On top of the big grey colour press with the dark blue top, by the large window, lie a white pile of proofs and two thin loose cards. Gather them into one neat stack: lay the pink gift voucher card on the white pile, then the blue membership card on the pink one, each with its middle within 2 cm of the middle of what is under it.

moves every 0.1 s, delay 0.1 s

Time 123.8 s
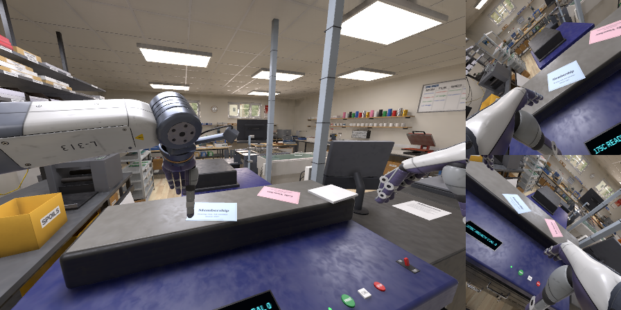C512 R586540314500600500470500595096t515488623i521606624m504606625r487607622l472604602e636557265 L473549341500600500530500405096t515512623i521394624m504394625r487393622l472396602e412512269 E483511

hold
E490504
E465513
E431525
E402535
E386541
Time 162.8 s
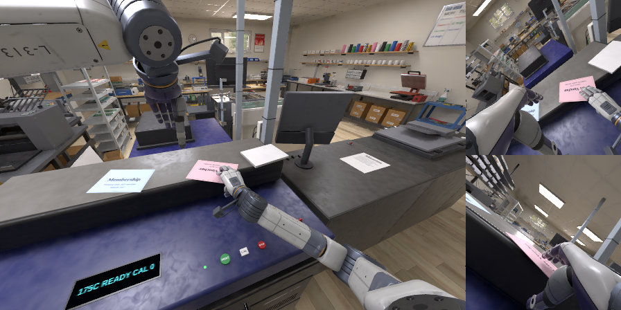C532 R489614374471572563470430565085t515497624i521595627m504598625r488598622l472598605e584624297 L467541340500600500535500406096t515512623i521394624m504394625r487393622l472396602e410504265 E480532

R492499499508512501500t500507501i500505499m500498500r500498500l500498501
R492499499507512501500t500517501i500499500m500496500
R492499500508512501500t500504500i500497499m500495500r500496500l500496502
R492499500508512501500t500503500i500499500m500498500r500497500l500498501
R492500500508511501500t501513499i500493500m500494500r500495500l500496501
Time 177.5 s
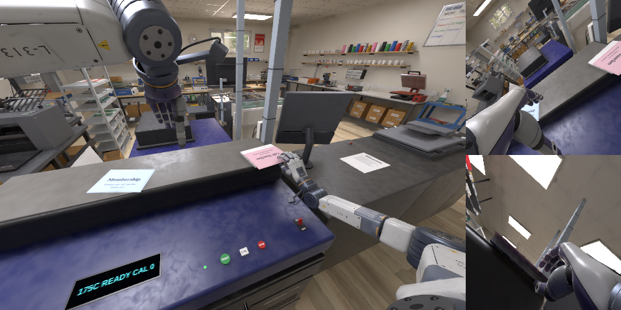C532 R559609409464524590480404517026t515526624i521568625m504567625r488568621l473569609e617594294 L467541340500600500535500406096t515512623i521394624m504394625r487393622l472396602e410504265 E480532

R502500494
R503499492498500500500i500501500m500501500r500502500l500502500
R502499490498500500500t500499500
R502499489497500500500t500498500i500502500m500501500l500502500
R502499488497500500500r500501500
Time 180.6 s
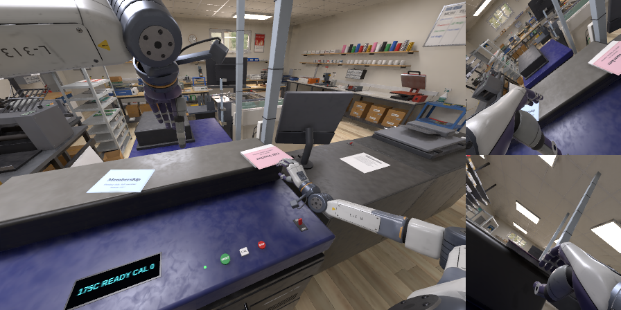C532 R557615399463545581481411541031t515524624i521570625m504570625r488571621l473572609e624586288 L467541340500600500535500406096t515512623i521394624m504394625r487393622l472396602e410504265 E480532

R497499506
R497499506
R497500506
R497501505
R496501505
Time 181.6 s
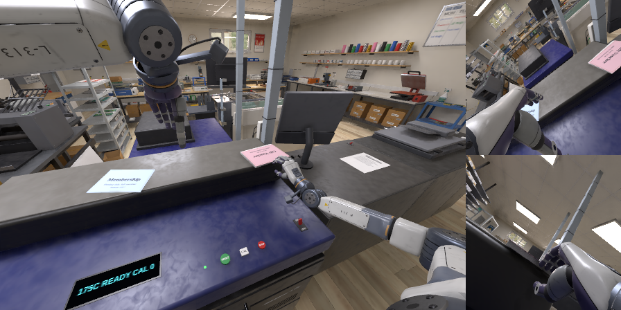C532 R553615404463545581481411541031t515524624i521570625m504570625r488571621l473572609e620592291 L467541340500600500535500406096t515512623i521394624m504394625r487393622l472396602e410504265 E480532

R499500501
hold
hold
hold
R501499496t500499500i500501500r500501500l500501500
R502499491t500498500i500502500m500502500r500502500l500502500
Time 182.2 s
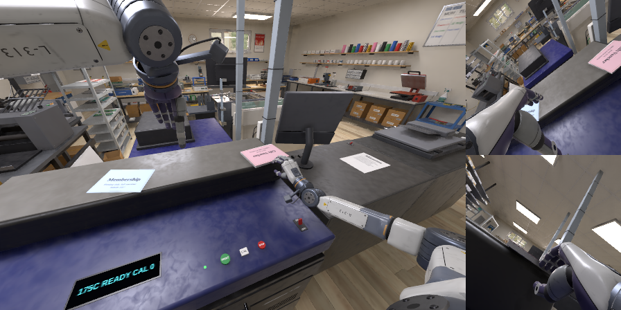C532 R553615404463545581481411541031t515524624i521570625m504570625r488571621l473573609e620592291 L467541340500600500535500406096t515512623i521394624m504394625r487393622l472396602e410504265 E480532

R503498483
R502497478499500500500t500496500i500504500m500504500r500504500l500504500
R496495480r500503500
R486495486t500494500i500506500m500505500r500505500l500505500
R473494488498500499500i500504500l500504500
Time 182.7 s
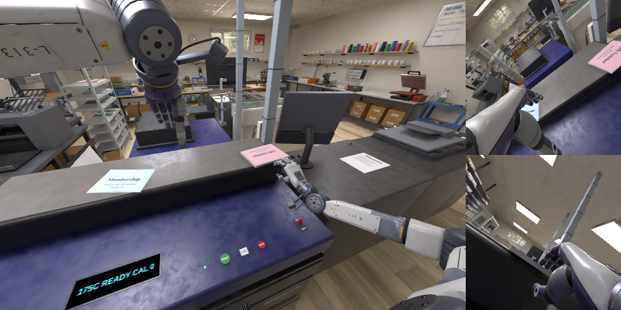C532 R551613396463546581481411542041t515519624i521575625m504575625r488575622l473577609e624586288 L467541340500600500535500406096t515512623i521394624m504394625r487393622l472396602e410504266 E480532

R462492486497499499500t500495500i500505500m500505500r500505500l500505500e495506505
R454490483496499498500t500495500i500504500m500504500r500505500l500504500e492507509
R451490481496499498500t500495500i500505500m500505500r500505500l500505500e489510512
R451492482496499498500t500495500i500505500m500505500r500505500l500504500e486514514
R452495483496498498500t500495500i500505500m500505500r500505500l500504500e483515517
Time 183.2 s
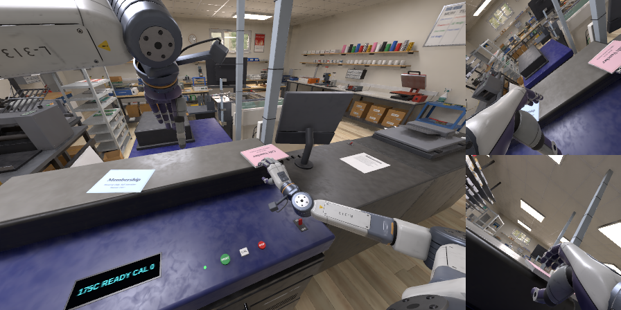C532 R529609387464552577478415548056t515512624i521582625m504582625r488583622l472585609e620591293 L467541340500600500535500406096t515512623i521394624m504394625r487393622l472396602e410504265 E480532

R454496485495498498500t500494500i500505500m500505500r500505500
R456496486495498498500i500504500m501505500r500505500l500504499
R457497487495498498500t501494500i500506500m501506500r500506500l500505499
R457498488495497497500t501495500i500505500m500505500r500505500l501503499
R456498488495496497500t500493500i500506500m500506500r500506500l500504499e473509522
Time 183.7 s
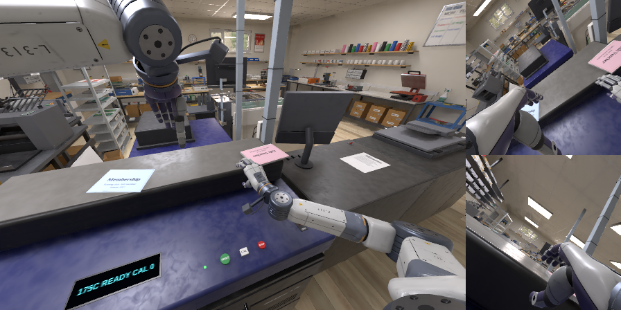C532 R505607379463560571473420554072t515504624i521590625m504590625r487591622l472592608e608599302 L467541340500600500535500406096t515512623i521394624m504394625r487393622l472396602e410504265 E480532

R455498488494496497500i500505500m500505500r500505500l500505498e470508523
R454498487494496497500t500494500i500506500m500506500r500506500l499507497e466508523
R453499487494496497500t500495500i500505500m500505500r500505500l500505498e464508522
R453498487495496497500t500495500i500505500m500505500r500505500l500505498
R455498489495496497500t500495500i500504500m500505500r500504500l500505497
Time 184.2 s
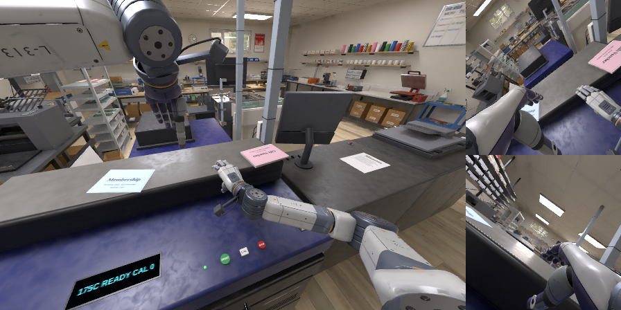C532 R484607373462569562466427559087t515496624i521598625m504598625r487599622l472597606e594603312 L467541340500600500535500406096t515512623i521394624m504394625r487393622l472396602e410504265 E480532

R456498489495497497500i500503500r500503500
R457498490495497497500t500497500i500502500m500503500r500503500l499504498e459501517
R457499491495497496500l499504498e459498516
R456499493496497496500t500498499i500502499m500502500r500503500l499504498e458497514
R454499494496496497500t500499500i500501500l500502499e455497512
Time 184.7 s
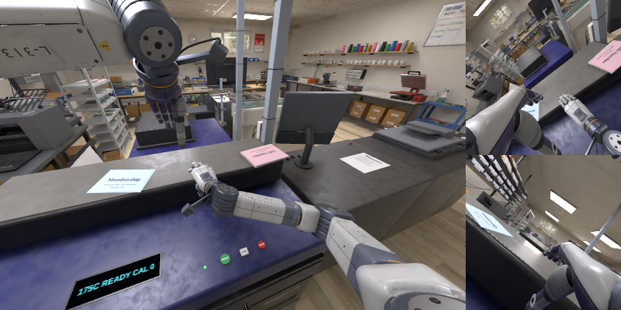C532 R461607367464576554458435563096t515490624i521603625m504603625r487603622l472602604e573605320 L467541340500600500535500406096t515512623i521394624m504394625r487393622l472396602e410504265 E480532

R453498494496496497500t500498499i500502499m500502500r500502500l500502499e455495510
R452500494496497496500t500499500e453494507
R453503494496497496500t500498499i500502499m500502500r500501500e454494504
R454504495496497497500t500499500i500501500e456494502
R455503497497497498500i500501500r500501500e458492500
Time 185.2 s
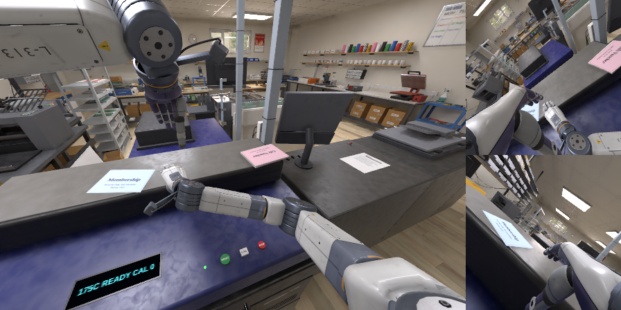C532 R434607363466583545449444565096t515488623i521606624m504605625r487606622l472604603e544602325 L467541340500600500535500406096t515512623i521394624m504394625r487393622l472396602e410504265 E480532

R455502498498498498500m500501500
R456503500498498498500
R458505501
R462507502
R470509502e472494492
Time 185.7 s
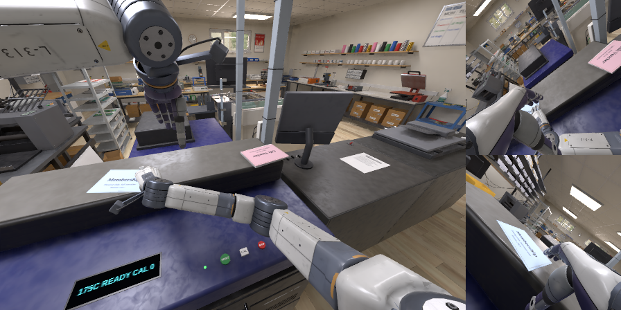C532 R411610363467585541445448565096t515488623i521606624m504606625r487607622l472604603e523598321 L467541340500600500535500406096t515512623i521394624m504394625r487393622l472396602e410504265 E480532

R477510504e480490496
R485508505e486489499
R490505503e491491500
R496502502
hold
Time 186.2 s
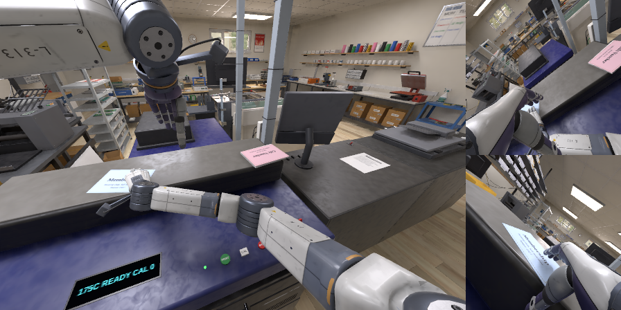C532 R403614365467585541446447565096t515488623i521606624m504606625r487607622l472604603e516593320 L467541340500600500535500406096t515512623i521394624m504394625r487393622l472396602e410504265 E480532

R500500500
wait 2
R500501499
R500503499e501496503
R501505498e502494504
R501505499e502494504
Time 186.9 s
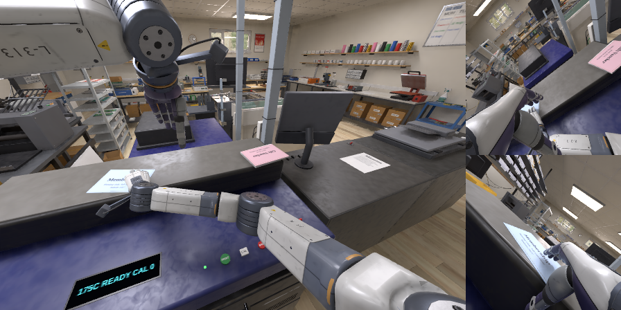C532 R403614364467585542446447565096t515488623i521606624m504606625r487607622l472604603e516592321 L467541340500600500535500406096t515512623i521394624m504394625r487393622l472396602e410504265 E480532

R501505499e501495503
R500505500e500495502
R499503500e500494502
R499503500e499494502
Re500494503
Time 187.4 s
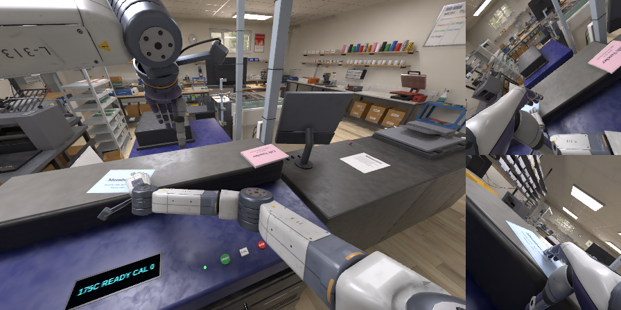C532 R403617364467585542446447565096t515488623i521606624m504606625r487607622l472604603e516590322 L467541340500600500535500406096t515512623i521394624m504394625r487393622l472396602e410504265 E480532

R500502501
R500502500e500495502
R500502500e500492503
hold
R500502500
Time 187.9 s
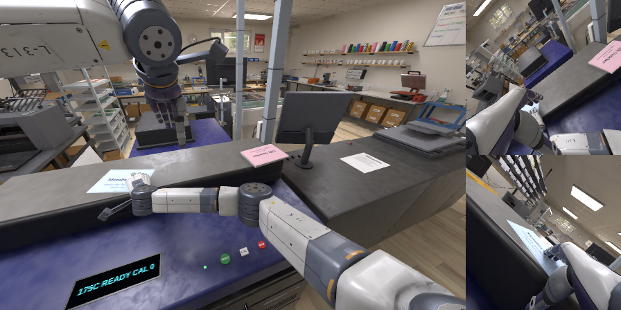C532 R403617364467585542446447565096t515488623i521606624m504607625r487607622l472604603e516586324 L467541340500600500535500406096t515512623i521394624m504394625r487393622l472396602e410504265 E480532

R500502501
hold
R500503501
Rm500498501
R500503501
R500500501
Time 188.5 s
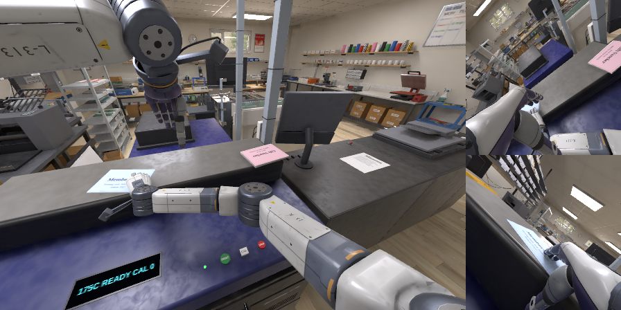C532 R403618364467584542446446565096t515488623i521607624m504608625r487607622l472604603e516587324 L467541340500600500535500406096t515512623i521394624m504394625r487393622l472396602e410504266 E480532

hold
Ri500498501
Rm500497500
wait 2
R500502501
R500503501
hold
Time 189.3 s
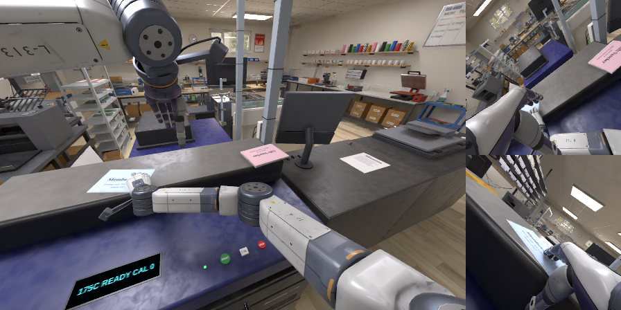C532 R403617364467584542446446565096t515488623i521606624m504606625r487607622l472604603e516587324 L467541340500600500535500406096t515512623i521394624m504394625r487393622l472396602e410504265 E480532

R502503501
R504503500
R506503500
R508503500i499498501m499497501
R510502499
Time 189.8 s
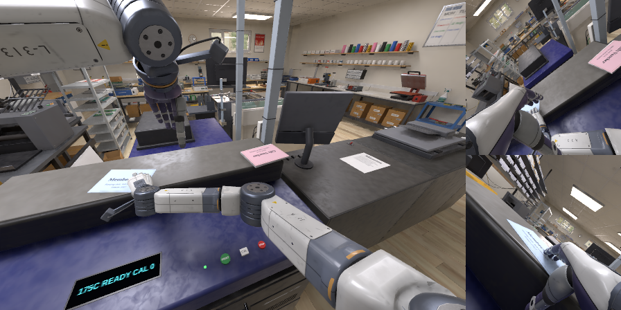C532 R405618364466584542446446565096t515488623i521607624m504608625r487607622l472604603e519587325 L467541340500600500535500406096t515512623i521394624m504394625r487393622l472396602e410504265 E480532

R512502499i499497501m499496501
R512502499
R512503500m500496501
R512503500i500498501m500496501
R512503499
